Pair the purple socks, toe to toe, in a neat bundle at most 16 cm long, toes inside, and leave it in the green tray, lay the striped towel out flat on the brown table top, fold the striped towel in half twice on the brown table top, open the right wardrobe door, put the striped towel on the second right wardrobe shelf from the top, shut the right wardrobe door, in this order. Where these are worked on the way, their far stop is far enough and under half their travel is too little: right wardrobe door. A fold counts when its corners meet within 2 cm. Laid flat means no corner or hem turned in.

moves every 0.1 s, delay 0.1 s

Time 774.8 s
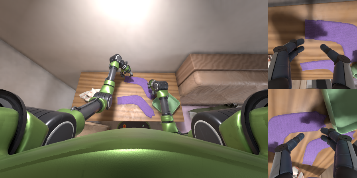C566 R535705334500600500542500409044t500469646i512530647m488530647e552654232 L477703372500600500599500484044t500531645i512470647m488470647e447643289 E500566

R501531501 L501534506
R501536501 L502539508
R501537501 L502540508
R500533500 L501535507
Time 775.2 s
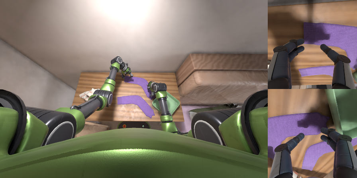C566 R535714334500600500542500409044t500469646i512530647m488530647e551654232 L477714375500600499599500484044t500531646i512470647m488470647e447641293 E500566

R500527499 L501528505
R500517499 L500517503
hold
hold
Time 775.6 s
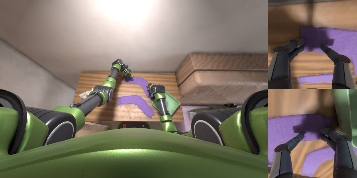C566 R535722334500600500542500409044t500469646i512530647m488530647e551654233 L478722376500600500599500484044t500531646i512470647m488470647e448637298 E500566

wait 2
R500500499
L500500499
R500501499 L500501499
R499502499 L500502499
R499503499 L500503499
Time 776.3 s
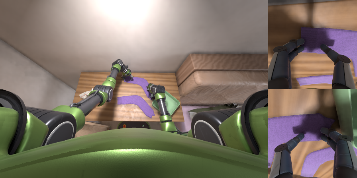C566 R535723334500600500542500409044t500469646i512530647m488530647e551654233 L478723377500600500599500484044t500531646i512470647m488470647e448636299 E500566

R499504499 L500503499
R500504499 L500503499
R500504499 L500503499
R500503499 L500504499
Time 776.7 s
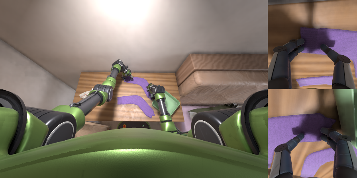C566 R535724334500600500542500409044t500469646i512530647m488530647e551654233 L478724377500600500599500484044t500531646i512470647m488470647e448636300 E500566

R500503499 L500504499
R500504499 L500504499
R500504499
R500505500 L500503499500500500500
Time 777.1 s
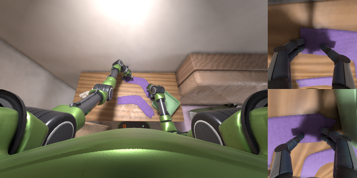C566 R535725334500600500542500409044t500469646i512530647m488530647e551654234 L478725377500600500599500484043t500531645i512470647m488470647e448635301 E500566

L500502499
Rt500500499
R500504499i500499500m500499500
hold
hold
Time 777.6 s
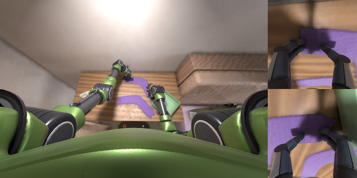C566 R535725335500600500542500409044t500469645i512531646m488531646e551654234 L478725377499600500599501484043t500531645i512470647m488470647e449635302 E500566

Rt500502500i500497500m500497500
R500503500t500505500i500496500m500496500 L501502498t500495499i500504499m500504499
R499502501t500513497i500490498m500490498 Lt500489497i500508498m500508498
Rt500521493i500483496m500483496 L502502498t500481494i500515496m500515496
R499502502t500523492i500481495m500481495 L503502498t500477492i500518495m500518495
R498501502i500485496m500485496 L503501498i500515496m500515496
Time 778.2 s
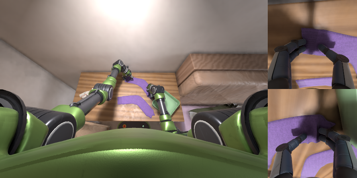C566 R535726335500600500542500409025t500480642i512522645m488522645e551654234 L478725377500600500599501484027t500521643i512477645m488477645e449635301 E500566

R498500502t500507499i500492499m500492499 L503500498t500491498i500510499m500510499
R498500502t500499503i500498501m500498501 L503500498t500499502i500503501m500503501
R499501502t500496504i500501502m500501502 L503501498t500503503i500500502m500500502
R499503502t500494504i500504502m500503502 L503502498t500505503i500497502m500497502
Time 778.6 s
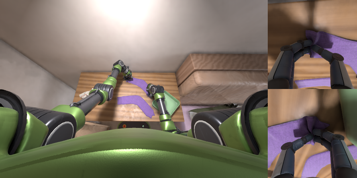C566 R534726335500600500542500409000t500494639i512509642m488509642e551654235 L479726376500600500599500484000t500507639i512490642m488490642e449635301 E500566

R499504502t500492504i500506503m500506503 L503503498t500509505i500494503m500494503
R498504502t500490504i500508503m500507503 L503503498t500510505i500492503m500493503
R498504502t500492504i500506503 L503503498i500494503
R499504502t500498502i500502502m500502502 L503504498t500501501i500499501m500499501
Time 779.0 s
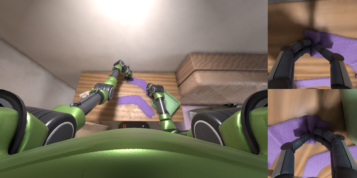C566 R534726337500600501542501409008t500488643i512513644m488513644e551655237 L480726377500600500599500484008t500513643i512487644m488487644e450635302 E500566

R499504501t500505499i500497500m500497500 L503504498t500495499i500504500m500503500
R499504501t500512495i500490497m500490497 L503504498t500488495i500510497m500509497
R498503502t500518491i500485494m500485494 L503503498t500483492i500515495m500514495
Rt500516492i500487495m500487495 L503502497t500484492i500514495m500514495
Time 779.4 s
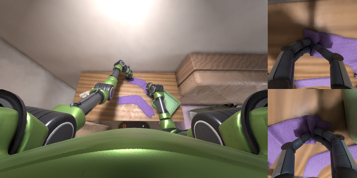C566 R533726338500600500542500409003t500491642i512511644m488511644e551655238 L481726377500600500599500484003t500509642i512489644m488489644e450634302 E500566

R498501502 L504501497
Ri500490497m500490497 Li500511496m500511496
R499501502 L503502497t500487494m500511496
R499502502i500489496m500489496 L503502497
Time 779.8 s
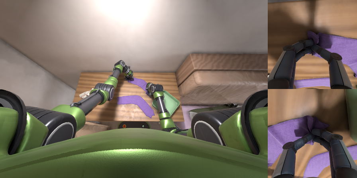C566 R533726338500600500542500409000t500495641i512508643m488507643e551655238 L482726376500600500599500484000t500505641i512494643m488493643e450635301 E500566

Rt500513493 Li500511495m500512495
Lt500486493i500512495
L501503498
hold
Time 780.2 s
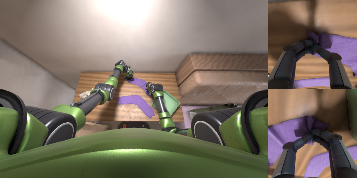C566 R533726339500600500542500409000t500494641i512507643m488507643e551655239 L483726377500600500599500484000t500505641i512493644m488493644e451635301 E500566

R500503499 Lm500513495
L500502498
hold
hold
Li500513494
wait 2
R500501498 L500501498
R500498498 L500498498
R500494498 L500494498
R501490498500499500500t500514493 L500489498
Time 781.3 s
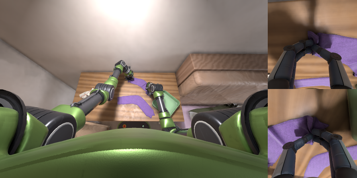C566 R533726339500600500542500409000t500494641i512507643m488507643e551655239 L483725376500600500599500484000t500505641i512494644m488493644e451635301 E500566

R500485497 L499485498t500485492m500513494
R500482496 L498482496
R498481495i500489496m500489496 L497482495
R498481496m500488495 L497482494
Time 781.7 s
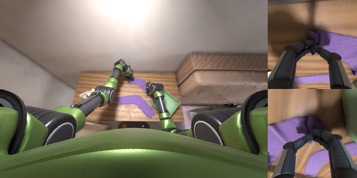C566 R533722338500600500543500410000t500495641i512507643m488507644e551655237 L482721375500600500599500484000t500505642i512494644m488493644e450637298 E500566

R498481495 L497481494
R499482495500499500500t500515492i500488495 L496481492500499500500
R499481493500498500500 L494479490500498500500
R499479492500497500500 L493479486500497500500
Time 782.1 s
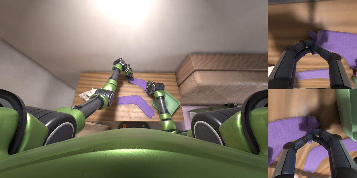C566 R532716337500600500543500410000t500494642i512507644m488506644e551654235 L481715374500600500599500485000t500505642i512494644m488493644e449640294 E500566

R497477490500496500500 L492478484500496500500
R495477488500496500500 L491478481500496500500
R494478486500496500500 L489479478500496500500
R494480485500496500500 L488480476500496500500
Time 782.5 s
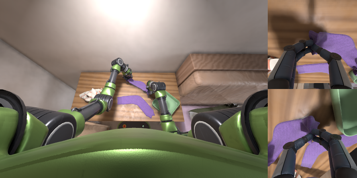C566 R531709334500600501547501412000t500494642i512507644m488506644e552654233 L479709369500600500599500488000t500505642i512494644m488493644e447644287 E500566

R494483484500496500500 L487483475499496500500
R493487483499496500500 L487486475499496500500
R494492482499496500500 L488491474499496500500
R495495482500495500500 L488496474500495500500
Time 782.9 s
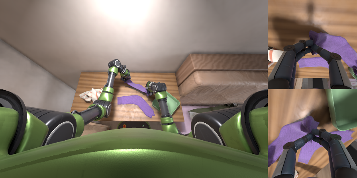C566 R529704330500600500550500414000t500494642i512507644m488506644e553654229 L475704362500600500600500493000t500505642i512494644m488493644e445648278 E500566

R496497481500495500500 L489499473500495500500
R496498480500495500500 L489501472500495500500
R496499479500495500500 L490500470500495500500
R496499478500495500500 L491499469500495500500
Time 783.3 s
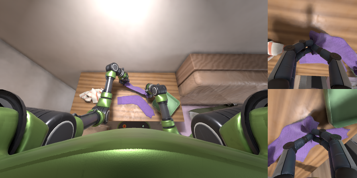C566 R528703324500600500555500416000t500494642i512507644m488506644e554653225 L472703354500600500600500498000t500505642i512494644m488493644e443651269 E500566

R496500477500495500500 L492499469500495500500
R496500477500495500500 L492500469500495500500
R497501477500495500500 L492500469500495500500
R497501478500496500500 L492499471500496500500
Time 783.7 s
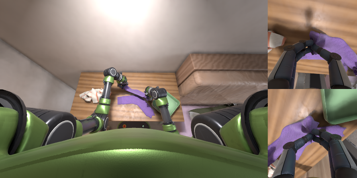C566 R527703317500600500559500420000t500494642i512507644m488506644e556651219 L469703344500600500600500504000t500505642i512494644m488493644e442654259 E500566

R498500481500497500500 L493499476500497500500
R498500485500498500500 L494499481499497500500
R499500490500498501500
hold
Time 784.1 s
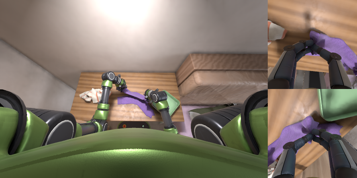C566 R526703312500600500562500422000t500494642i512507644m488506644e558650214 L467703337500600500600500507000t500505642i512494644m488493644e440655251 E500566

hold
R500500499500500500500
hold
hold
R500501497 L500501497
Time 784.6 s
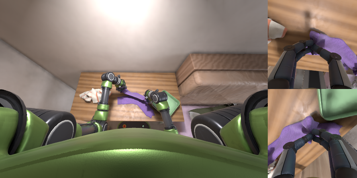C566 R526704311500600500563500422000t500494642i512507644m488506644e558649213 L467703336500600499600500508000t500505642i512494644m488493644e440655249 E500566

R500502495 L500503496
R500505492 L499505493
R500506490 L498507491
R500508487 L498509489
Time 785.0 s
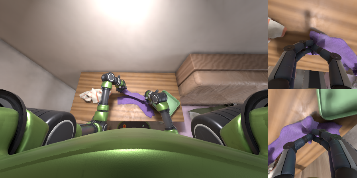C566 R526705310500600500563500422000t500494642i512507644m488506644e558649212 L466704335500600499600500508000t500505642i512494644m488493644e440655249 E500566

R500508485 L498510487
R501509484 L499511485
R501510484 L499511484
R501511484 L499511484
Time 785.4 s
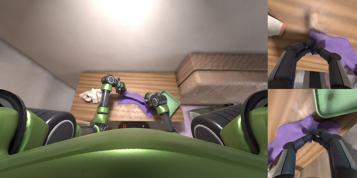C566 R526707306500600500563500422000t500494642i512507644m488506644e560647209 L466707332500600499600500508000t500505642i512494644m488493644e440655245 E500566

R501511484 L499511485
R501511484 L499511485
R501511483 L500511484
R500511483 L501511484
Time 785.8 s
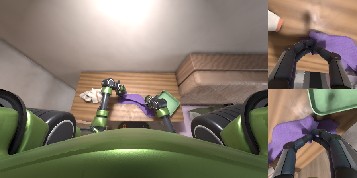C566 R527711301500600500563500422000t500494642i512507644m488506644e562646205 L466711327500600499600500508000t500505642i512494644m488493644e439655241 E500566

R499512483 L501511483
R500512483 L500511484
R500513483 L499512485
R501513484 L499513486
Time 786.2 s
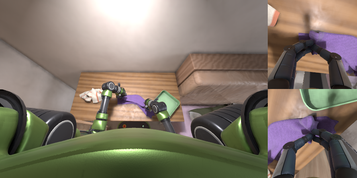C566 R526715296500600500563500422000t500494642i512507644m488506644e564644202 L466715322500600500600500508000t500505642i512494644m488493644e439654236 E500566

R500514487 L499513488
R499514492 L500514491
R498514496 L500514493
R498515500 L501514495
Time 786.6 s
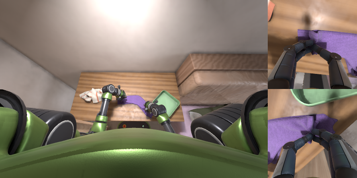C566 R526719293500600500563500422000t500494642i512507644m488506644e567642200 L466719319500600499600500508000t500505642i512494644m488493644e438654233 E500566

R498515502 L500514497
R498513503 L500513498
R497510503 L499510499
L500506500
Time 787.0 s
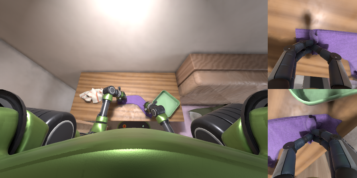C566 R526723293500600500563500422000t500494642i512507644m488506644e567643202 L466723318500600499600500508000t500505641i512494644m488493644e438654232 E500566

hold
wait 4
R500501500 L500501500
hold
hold
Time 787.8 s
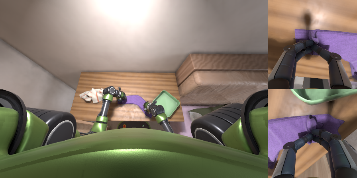C566 R525725293500600500563500422000t500494642i512507644m488506644e567643203 L466724318500600499600500508000t500505641i512494644m488493644e438654232 E500566

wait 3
Rt500514493i500489495m500489495 L499500500t500487493i500511495m500512495
R500500499t500511495i500492497m500491497 L498500500t500491496i500508497m500509497
R501500498t500510495m500492497 L497501500t500492496i500507497m500508497
R502501497t500507497i500495498m500495498 L496501500t500495498i500504498m500505498
R503501496t500498501i500502501m500502501 L496500500t500503502i500497501m500498501
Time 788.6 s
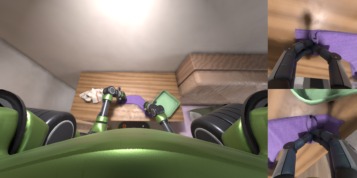C566 R525725293500600500563500422000t500494642i512507644m488507644e567643203 L465725318500600499600500508000t500505642i512494644m488493645e438654232 E500566

R503501496t500490503i500508502m500508502 L495500499t500510503i500491502m500492502
R503500496t500489503i500508502m500509502 L495500499t500511503m500492502
R503500496t500486503i500512502m500512502 L495501499t500515503i500490502m500488502
R503501496i500510502m500510502 L496501499i500495501
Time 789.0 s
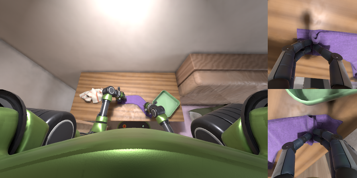C566 R526725292500600501563501422006t500488644i512511645m488511645e566643201 L464725318500600499600500508006t500512644i512488646m488489646e439654232 E500566

R503501496t500487501i500513501m500513501 L496501499t500513502i500493501m500488501
R503501496t500490501i500511501m500511501 L496501499t500510501i500494500m500490500
R503501496t500489501i500513501m500513501 L495501499t500512500i500490500m500488500
R503501496t500490500i500512500m500512500 L495501499i500491500m500489500
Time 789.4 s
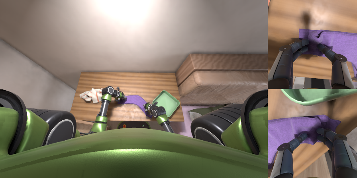C566 R527725291500600501563501422029t500475646i512521646m488522646e566642200 L463725318500600500600500508027t500524646i512482646m488479646e439654232 E500566

R503501496t500491500i500511500m500510500 L495501500t500509500i500489500m500493500
R503502495t500491499i500512500m500510499 L496500500t500508500i500493500m500496500
R503501495t500496500i500507501m500506500 L496500499i500494500m500497500
R503501495t500501499i500501500m500501500 L496500499t500506499i500498500m500497500
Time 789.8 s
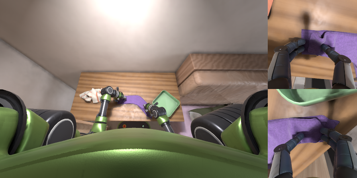C566 R528725290500600501563501422047t500467645i512531646m488531646e566642199 L461725318500600499600500508045t500533645i512472646m488470646e439654232 E500566

R503500496t500505500i500496500m500497501 L495501499t500501500m500499500
R503501496t500513497i500489498m500490499 L495501499t500497500
Rt500520495i500484497m500485497 Lt500495500i500499500
Rt500518495i500486497m500486497 Lt500495500
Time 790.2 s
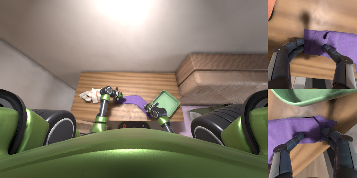C566 R529725289500600500563500422043t500470645i512531646m488530646e566641198 L460725318500600499600500508051t500537645i512470646m488469646e439654232 E500566

Rt500508499i500492499m500492499 L499500500t500495500i500503500m500504500
Rt500500502i500497501m500497501 Lt500490498i500509499m500509499
Rt500497503i500500502m500500502 Lt500486497i500513498m500513498
Rt500497503 Lt500490498i500510499m500509499
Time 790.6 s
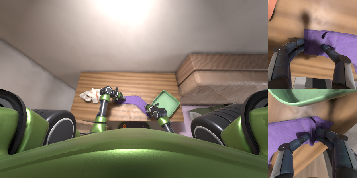C566 R529725289500600500563500422016t500484642i512518644m488518644e565641197 L459725318500600499600500508042t500531645i512472646m488472646e439654232 E500566

Ri500501501m500501501 Lt500506502i500493501m500493501
Rt500498501 Lt500512503
Lt500513503
Rm500501501 Lt500509501
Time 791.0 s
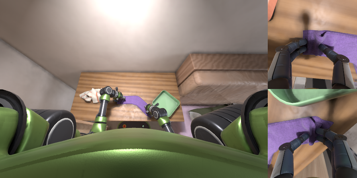C566 R529725289500600500563500422019t500482644i512519645m488518645e565641197 L459725318500600499600500508037t500528645i512474646m488473646e439654232 E500566

Rt500498501i500501501 Lt500506501
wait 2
Lt500501500
R500498499 L500499500t500500499
R500496499 L500496500t500499500
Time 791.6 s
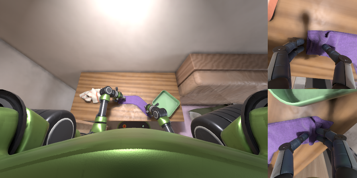C566 R529725289500600500563501422020t500481645i512519646m488518646e565641197 L459725318500600500600500508049t500536646i512470646m488469646e440654232 E500566

R500492499 L500492500t500499500
R500488499 L500488499t500498500
R500485499 L501485498t500497500
R499483499t500496500i500504500m500505500 L501483498
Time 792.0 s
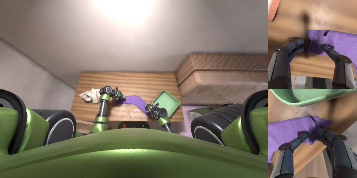C566 R529723288500600500563500422021t500480645i512519646m488518646e566640196 L459723318500600500600500508048t500535646i512470646m488469646e439654231 E500566

R499482500t500488500i500512500m500513500 L501482498
R499482500 L500482499
R500483501i500508500 L499483499
R500485500m500503500 L499484500
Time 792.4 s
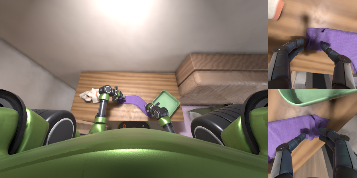C566 R529718289500600501563501422039t500471645i512528646m488528646e566639195 L460718317500600500600500508046t500533646i512470646m488469646e439654230 E500566

R500488500 L499487500
R499491500 L500490500
R499494500
hold
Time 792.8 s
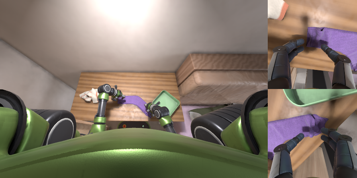C566 R529714289500600500563501422045t500468645i512531646m488531646e567639195 L459713317500600500600500508046t500533646i512470646m488469646e439654230 E500566

hold
hold
R502500500t500499500i500501500m500501500 L497499500
R505502500500499500500t500498500i500502500m500502500 L493498500501501500500i500498500m500499500
R508504501 L487497500501502500500
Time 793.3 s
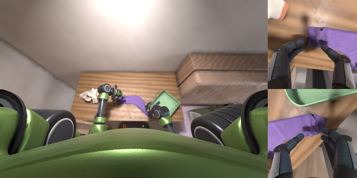C566 R529713289500600500563500422045t500468645i512531646m488531646e567639195 L459713317500600499600500508046t500533646i512470646m488469646e439654230 E500566

R509506502t500497500i500503500m500503500 L483497500t500501499m500498500
R508509502500498500500 L478496501500503501500m500499500
R507512502 L476495501500503501500t500502500i500499500m500498500
R504514501 L474494501500503501500m500499500
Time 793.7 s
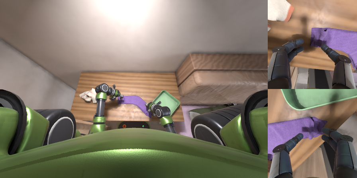C566 R532714289500600500564500423051t500465645i512533646m488533646e562639194 L455712318500600500600500506048t500533645i512468646m488468646e440654230 E500566

R502515501 L474494500500503500500i500498500m500499500
R501515501500500499500 L475494499500503500500m500499500
R500514500 L477494499500503500500
R500512500 L481495499500503501500
